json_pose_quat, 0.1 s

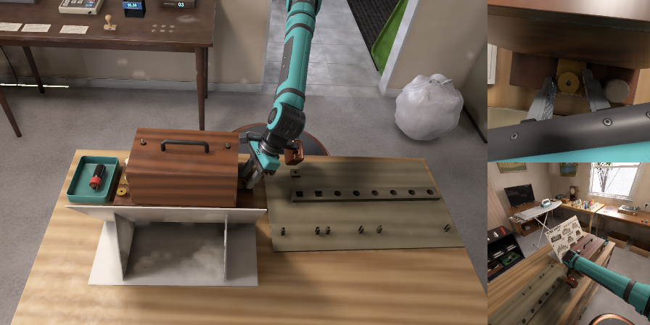R 535 -220 44, 10 -43 -90, -97 -24 0, 37. Camera 1329 -367 954, -68 11 -72, 11 99 5
{"arm": {"position": [0.535, -0.220, 0.044], "rotation": [0.142, 0.766, -0.600, 0.179], "gripper": 0.037}}

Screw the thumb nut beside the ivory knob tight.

{"arm": {"position": [0.534, -0.220, 0.045], "rotation": [0.101, 0.876, -0.423, 0.209]}}
